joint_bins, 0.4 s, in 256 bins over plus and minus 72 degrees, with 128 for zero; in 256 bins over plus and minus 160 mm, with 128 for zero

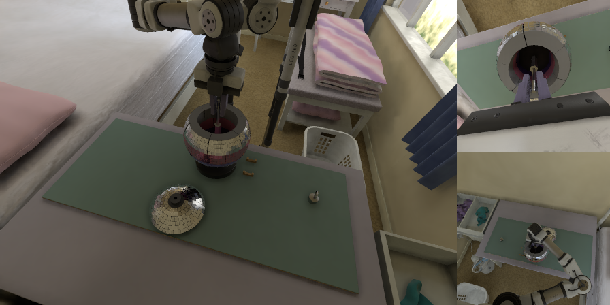R joints 64 89 -74 123 -81 104 -119, 629 -23 238, -1 -1 -100, 0 100 -1, 14. Torso joints 645. Base. Camera 1069 97 604, -64 -12 -76, -26 96 7

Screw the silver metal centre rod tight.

128 128 128 128 128 128 128 11 128 128 128 128
